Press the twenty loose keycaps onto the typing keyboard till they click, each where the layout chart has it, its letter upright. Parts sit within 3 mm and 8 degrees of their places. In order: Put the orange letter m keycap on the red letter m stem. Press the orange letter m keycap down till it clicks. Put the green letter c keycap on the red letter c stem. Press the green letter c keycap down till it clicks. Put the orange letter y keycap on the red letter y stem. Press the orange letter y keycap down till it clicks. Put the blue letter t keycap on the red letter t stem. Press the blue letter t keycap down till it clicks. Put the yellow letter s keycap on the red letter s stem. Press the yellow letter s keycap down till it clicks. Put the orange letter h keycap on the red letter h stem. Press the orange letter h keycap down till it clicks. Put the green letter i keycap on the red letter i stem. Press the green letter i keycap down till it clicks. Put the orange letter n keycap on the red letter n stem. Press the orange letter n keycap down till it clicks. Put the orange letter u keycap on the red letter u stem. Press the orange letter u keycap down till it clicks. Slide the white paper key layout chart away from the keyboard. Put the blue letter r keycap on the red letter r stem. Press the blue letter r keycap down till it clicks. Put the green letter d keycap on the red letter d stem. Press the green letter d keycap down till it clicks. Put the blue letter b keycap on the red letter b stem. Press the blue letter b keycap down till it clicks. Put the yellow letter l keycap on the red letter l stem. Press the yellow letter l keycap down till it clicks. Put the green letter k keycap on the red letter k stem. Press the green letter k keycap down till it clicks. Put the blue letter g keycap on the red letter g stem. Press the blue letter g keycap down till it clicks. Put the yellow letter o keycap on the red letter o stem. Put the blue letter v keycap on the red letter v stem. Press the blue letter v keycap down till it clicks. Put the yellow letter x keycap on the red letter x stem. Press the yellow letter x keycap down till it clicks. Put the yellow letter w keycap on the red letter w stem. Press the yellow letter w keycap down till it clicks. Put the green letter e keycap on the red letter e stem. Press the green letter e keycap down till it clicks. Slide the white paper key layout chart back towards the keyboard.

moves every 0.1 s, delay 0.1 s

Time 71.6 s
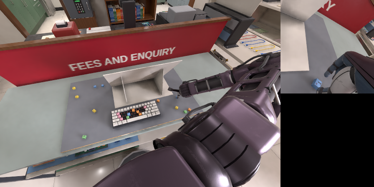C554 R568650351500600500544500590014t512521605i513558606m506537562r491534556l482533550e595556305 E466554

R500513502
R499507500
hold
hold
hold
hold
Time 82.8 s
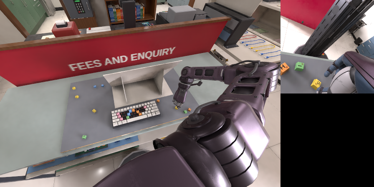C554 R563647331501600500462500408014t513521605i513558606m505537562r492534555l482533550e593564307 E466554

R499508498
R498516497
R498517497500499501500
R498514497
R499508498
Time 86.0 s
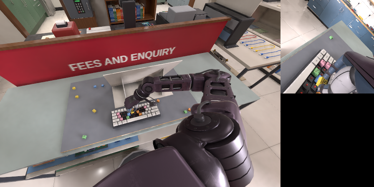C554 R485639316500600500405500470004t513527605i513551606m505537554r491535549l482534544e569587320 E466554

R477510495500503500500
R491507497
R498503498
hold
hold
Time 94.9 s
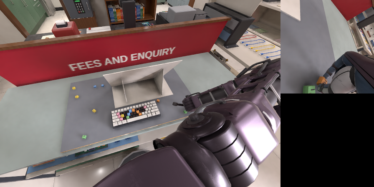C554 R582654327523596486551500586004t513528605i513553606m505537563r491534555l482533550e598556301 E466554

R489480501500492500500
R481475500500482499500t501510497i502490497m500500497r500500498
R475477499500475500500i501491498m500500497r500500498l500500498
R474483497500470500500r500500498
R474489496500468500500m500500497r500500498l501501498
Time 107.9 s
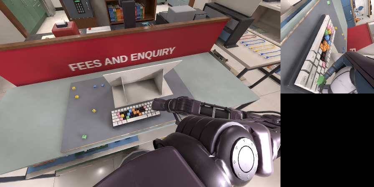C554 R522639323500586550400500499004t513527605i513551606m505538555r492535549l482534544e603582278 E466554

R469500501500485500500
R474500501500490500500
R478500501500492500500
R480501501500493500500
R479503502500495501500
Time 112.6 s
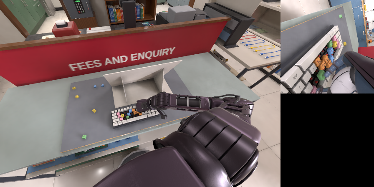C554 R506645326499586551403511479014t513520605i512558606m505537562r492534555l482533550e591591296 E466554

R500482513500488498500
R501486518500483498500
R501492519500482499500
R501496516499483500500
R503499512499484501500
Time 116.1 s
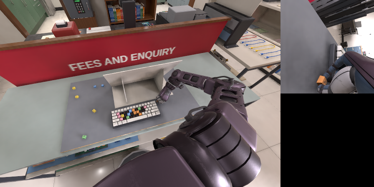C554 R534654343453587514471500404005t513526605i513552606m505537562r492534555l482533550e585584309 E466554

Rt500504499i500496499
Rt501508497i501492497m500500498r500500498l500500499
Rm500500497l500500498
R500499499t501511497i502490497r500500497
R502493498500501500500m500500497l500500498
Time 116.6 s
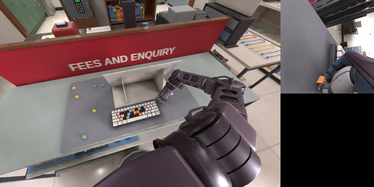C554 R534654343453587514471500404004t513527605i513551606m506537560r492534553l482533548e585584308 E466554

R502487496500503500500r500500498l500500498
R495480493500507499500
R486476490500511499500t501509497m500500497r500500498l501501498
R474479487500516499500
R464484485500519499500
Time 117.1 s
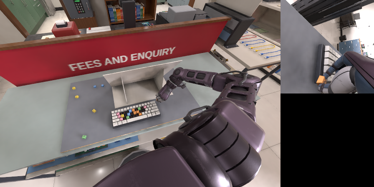C554 R529645340457588522456501410004t513528605i514551606m506537556r492534550l483534545e591573307 E466554

R459489484500519499500m500500498r500501498l500501499
R459493484500518499500t500505499
R462495482501515500500
R466497480501512501500t499499502i499500502m500500508r500499507l500498506
R471499476501510501500t499500502
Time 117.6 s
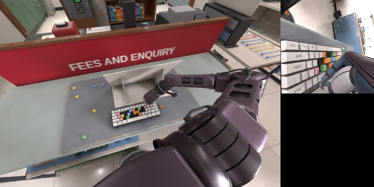C554 R510641331468588535431503428000t513534604i514545605m506537556r492534550l482534545e591573307 E466554

R475501473501509502500t500502501i500497500
R479500476501508502500t501503499i501496499
R483500480500508502500t501508497i502491497m500500499r499500499l500501499
R486500483500509502500t501509497i502490497m500500497r500500497l500500498
R488500484500509501500
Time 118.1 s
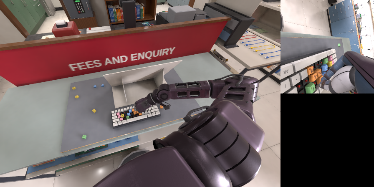C554 R500641320471587541420501440000t513534604i515542605m506537561r492534554l482533549e590578306 E466554

R490499485499511501500m500500497r500500497l501500498
R492498487499513501500t501506499i500497499m500500497l501500498
R496498488500517500500t500505499i499499500m500500499r500501499l500501499
R499500491501519500500t501505499m500500502r500500501l500500501
R501504497501517500500t501508498i500494498
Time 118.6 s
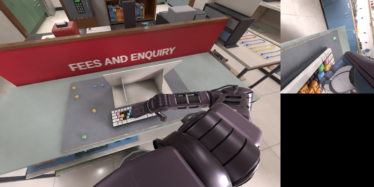C554 R497641313482587546407500464000t512534605i514543606m506537558r492534552l482533547e590588299 E466554

R502507502500512500500t501508497m500500501r499500500l500500501
R501506503t501507498m500500499r500501499l500501499
Ri501494498
Rt501507498i501493498l500500499
Ri501494498
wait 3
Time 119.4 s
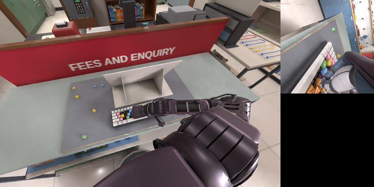C554 R498643314487587548404500474000t512535605i514543605m506537559r492535552l482533547e590592295 E466554

Rm500500501
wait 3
R499489500500500499500r500500501
R500478502499500497500t501504498i500497499l500500501
R502472507498498493500t501496499i499506500m500500502r500500502
R503472512496495490500t501488500i498515501m500500503r500499503l500500501
R504475515496494487500t501487500i499514500l500500501
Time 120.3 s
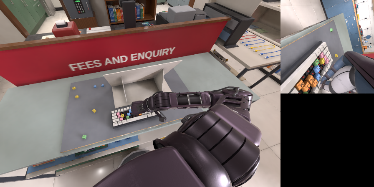C554 R499632317493589545405508470000t512531604i513548606m506537561r492534554l482533548e589585303 E466554

R505478516496493485500l501499502
R506479515497493484500
R505480514498493485500l500500501e484494519
R504482512498493487500l500500501e485492518
R503485511499494489500e487491515
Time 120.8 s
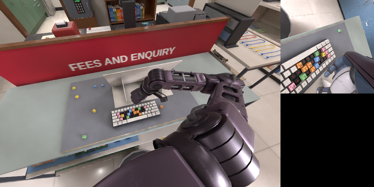C554 R503621325512591541415530457014t513521604i513558606m506537562r492534555l482533550e582580314 E466554

R503487509500494490500e488491513
R503487509500494490500e489481515
R502489507500495491500e491475515
R502491506501497493500e493476511
R502494504501498495500e497484506
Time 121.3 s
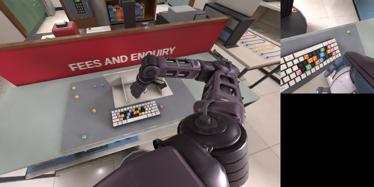C554 R505615330523587543426544450014t513521604i513558606m506537562r492534555l482533550e576571321 E466554

R501496502e498489503
R500498500500499499500
hold
hold
R499495499
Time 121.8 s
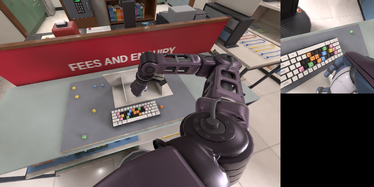C554 R506614330525587543428546449014t513521604i513558606m506537562r492534555l482533550e576568322 E466554

R501491499500499502500e504490498
R508495499498494507500e520484488
R516503499497488512500
R521514499496486514500
R522523498496486513500
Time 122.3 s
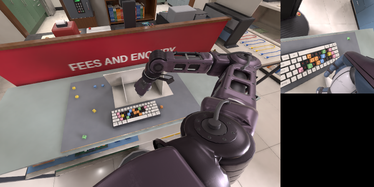C554 R511615330505591542430533437014t513521604i513558606m506537562r492534555l482533550e587561314 E466554

R520524499497487511500
R519522499497487509500
R518521500497487508500
R518519501498486508500
R517518502498486507500
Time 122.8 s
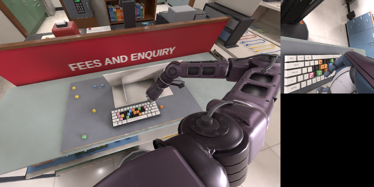C554 R521627330479592535443518419014t513521604i513558606m506537562r492534555l482533550e595557306 E466554

R518517502497485506500
R519517503497483506500
R521518504497482506500
R525520504497481506500
R527521504497480506500
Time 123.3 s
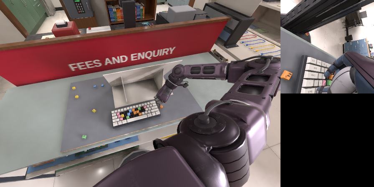C554 R532636331460589519469507405014t513521604i513558606m506537562r492534555l482533550e594560307 E466554

R526521505496481506500
R522521504496483505500
R514519503498488503500
R506515502499493501500
R501508500
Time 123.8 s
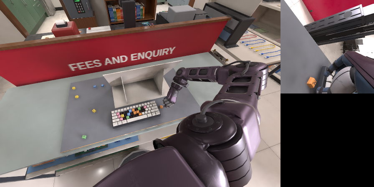C554 R542647333449586502495500400014t513521604i513558606m506537562r492534555l482533550e589567311 E466554

R500503499
R500500499501499499500
hold
hold
hold
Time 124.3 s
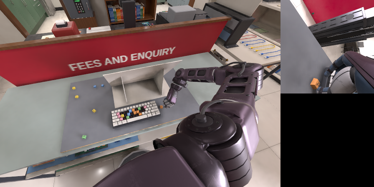C554 R542647333450586502496500400014t513521604i513558606m506537562r492534555l482533550e589568311 E466554

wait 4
R495507499
R491514498
R491515497
R493511497
R495506498
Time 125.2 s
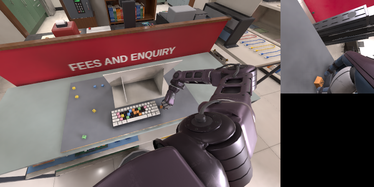C554 R539653332450586502496500400014t513521604i513558606m506537562r492534555l482533550e586571312 E466554

R498502499
hold
hold
Rt500505500i500494500
hold
Rt500505500i500494500
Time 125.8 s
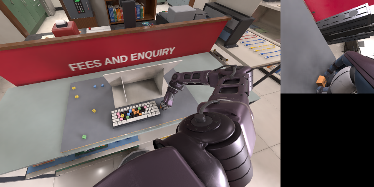C554 R538654332450586502496500400008t513524605i513554606m506537562r492534555l482533550e586572313 E466554

Rt500504500i501493500
Rt500504500i501493500
Rt500503499i501495498
Rt500508497i501492496m500500498r500500498l500500498
Rt501508497m500500497
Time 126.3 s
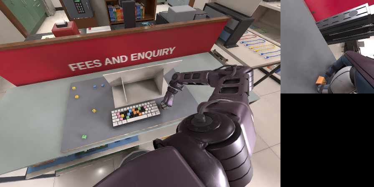C554 R538654332450586502496500400005t513526605i513550606m506537562r492534555l482533550e586572313 E466554

R500499499t501510498i501492498r500500497l501500498
R502494499499501499500m500500497l501500498
R502488498499502499500t501509498r500500498
R497480495500506499500
R488474491500512498500i502490497m500500497r500500498l500500498
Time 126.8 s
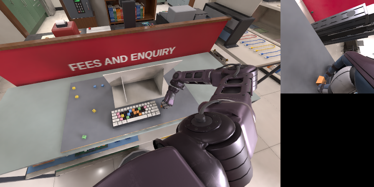C554 R539649331451587504492500400004t513527605i513551606m506537558r492534552l483533547e589568311 E466554

R476476487500518498500
R466482486500521498500
R459488485500522498500m500500498r499501498l500501499
R455492486500522498500
R454496487500521500500
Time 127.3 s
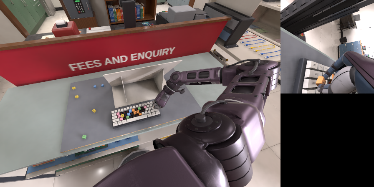C554 R521640325460589521455501410004t513527605i514550606m506537554r492534549l482534545e592563308 E466554

R457499489501519502500
R463501488501518503500i501491497r500501499l500501499
R470501487501517504500
R478501488501514503500
R484500490500512502500
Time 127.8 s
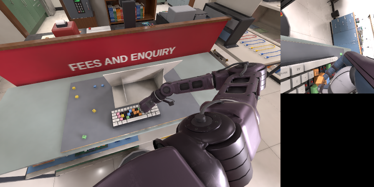C554 R504640319466587534430500429004t513527605i513550606m506537554r492535548l482535544e589568311 E466554

R489500492500511502500
R492500493500510501500
R494499493500510500500
R494499494501510500500
R495500494501511500500
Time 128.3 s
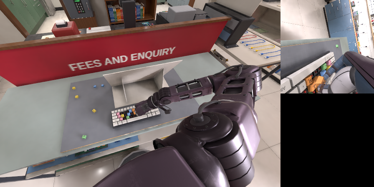C554 R500640316472587541417499444004t513527605i513550606m506537554r492535548l482535544e589570310 E466554

R496500494500512500500e499505499
R496500494500515499500e499509498
R495501495501518499500e498515497
R495504498501516500500
R496506501500512500500
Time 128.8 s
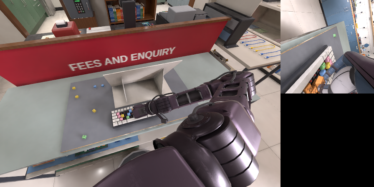C554 R498641314484587547405500468004t513527605i513550606m506537554r492535548l482535544e588577309 E466554

R498505502500507500500t502509497
hold
hold
hold
R498505499500498499500
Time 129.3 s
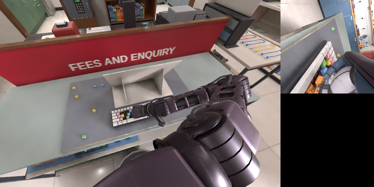C554 R498642315487587548403500474004t514527604i513550606m506537554r492535548l482535544e587579309 E466554

R498510500500497499500
R498507500
hold
hold
Rt501506498i501494498
R499499500t500502499i500498499
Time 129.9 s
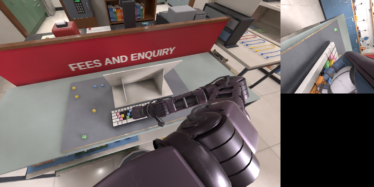C554 R498645315486587548404500472004t514527604i513550606m506537554r492535548l482535544e586581309 E466554

R499498500t500499500i500501500
R500498500t500497500i500503500
R503496500501501498500t500495500i500505500
R506495500501503495500t499493500i499508499m500501503r500500503l500500502
R508495500502504493500t499497500i499505499m500500504l500499503
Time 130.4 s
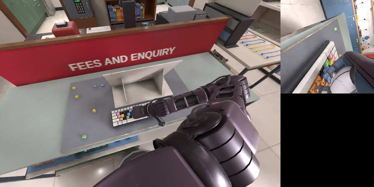C554 R499643315490587549404504474013t513521604i513556606m506537554r492535549l482535544e587579309 E466554

R510496500503505492500m500500505r500499502
R507497500502504494500m499500505r500498503
Rm499500502r500498503l501499503
Rm500500502l501499503
R499500499r500500502
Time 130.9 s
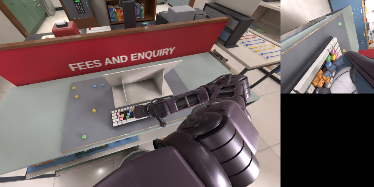C554 R503642315500586551403512479015t513520604i513558605m505537560r492533554l482533549e587579309 E466554

hold
Rm500500501r500501501l500500501
Rr500501501
R499501499m500500501
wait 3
R500506501
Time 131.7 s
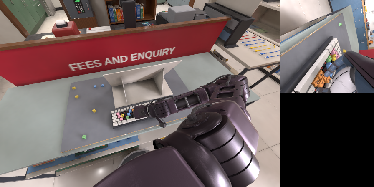C554 R503643315500586551403512479015t513520604i513558605m506537562r492534555l482533550e587579309 E466554

R500512501
R499509500
R500504500i500500501
hold
hold
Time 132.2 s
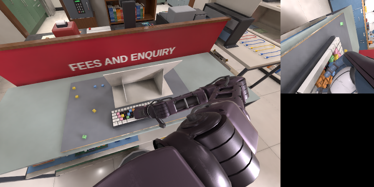C554 R502645315499586551403511479014t513520604i512557605m506537562r492534555l482533550e586581309 E466554

R500494501499500499500
R500483502497501499500i501502501
R499474503493503499500i501500500
R498471503489505499500
R497473504487506500500i500499499
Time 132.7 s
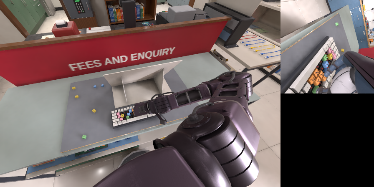C554 R503636316502590543402510482014t513520604i513558606m506537562r492534555l482533550e587574311 E466554

R496477504485505500500i499500500
R496479503485503500500
R496480502486501501500
R498481500486499501500
R500482500487497501500
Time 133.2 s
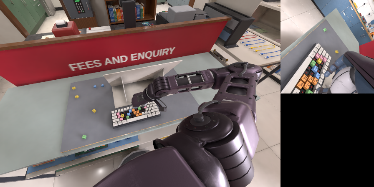C554 R502625317502598517402505483015t513520604i512558606m506537562r492534555l482533550e588567312 E466554

R501484500488495501500
R501486500489493500500
R501489500492493500500
R500493499495495500500
R500497499497498500500
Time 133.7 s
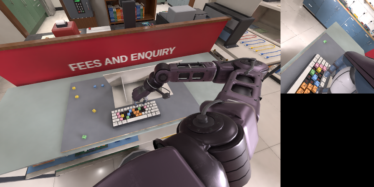C554 R502618316501600501404501472015t513520604i512558606m506537562r492534555l482533550e588565313 E466554

hold
hold
R499500499
B497495505
B492487514
B486478525
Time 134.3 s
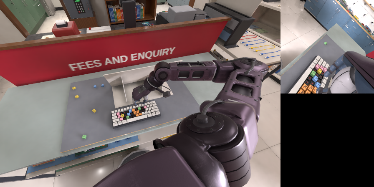C554 R503618316501600500404501472015t513520604i512558606m506537562r492534555l482533550e590565313 E466554

B481469534
B476461543
B473454550
B471449555
B468445560
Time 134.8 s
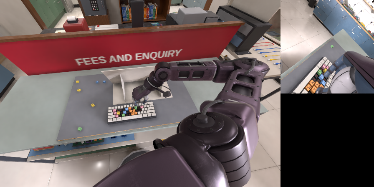C554 R503618316501600500404500472015t513520604i512558606m506537562r492534555l482533550e590565315 E466554

B467442563
B467443562
B467442563
B468445560
B471449556
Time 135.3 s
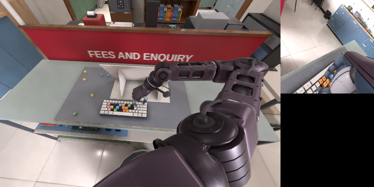C554 R502618316500600500404500472015t513520604i512558606m506537562r492534555l482533550e589565315 E466554

B473454550
B477461543
B482470534
B486478524
B491487514
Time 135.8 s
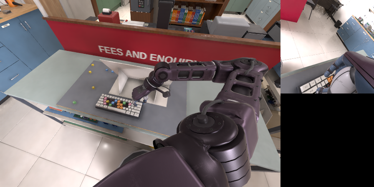C554 R502618316500600500404500472015t513520604i512558606m506537562r492534555l482533550e587565313 E466554

hold
hold
hold
hold
hold
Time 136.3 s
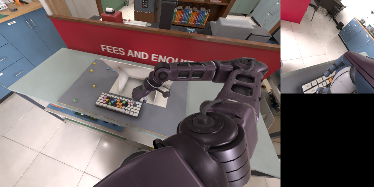C554 R502618316501600500404500472015t513520604i512558606m506537562r492534555l482533550e588565313 E466554

hold
hold
hold
R499503499
R499510499e501509500
R499517500e500518500
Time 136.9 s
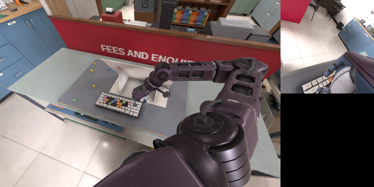C554 R502619316500600500404500472015t513520604i512558606m506537562r492534555l482533550e588566313 E466554

R500523500e501523499
R500527500e500523499
R499524499e500521500
R499520499e500520500
R499520499e501521500
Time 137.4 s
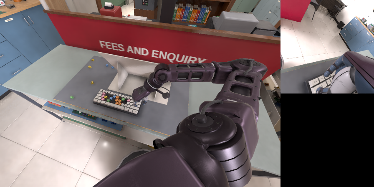C554 R502619316500600500404500472015t513520604i512558606m506537562r492534555l482533550e588567313 E466554

R499518499e501521499
R499511499e501515499
hold
hold
hold
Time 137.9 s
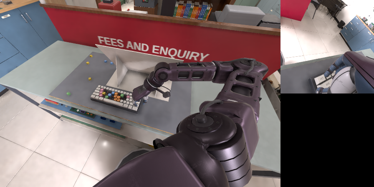C554 R502618316500600500404500472015t513520604i512558606m506537562r492534555l482533550e588565312 E466554

hold
R505493500500501500500
R513486500501502500500
R526485499501504501500
R537489500501506501500
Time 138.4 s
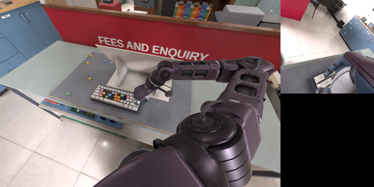C554 R506615316500600500403500474015t513520604i512558606m506537562r492534555l482533550e593558307 E466554

R546495502502507501500e527455459
R550499504502508501500e523460455
R552501508502510500500
R555502513501511500500
R555504521501512500500
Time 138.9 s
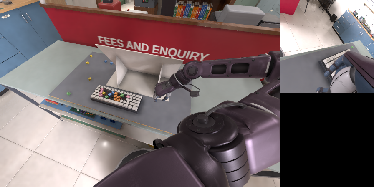C554 R533612319499600504401499490015t513520604i512558606m506537562r492534555l482533550e604538285 E466554

R554504529501513500500
R549504536500514500500
R542504542499514499500
R534503547499513499500
R528503550500513499500
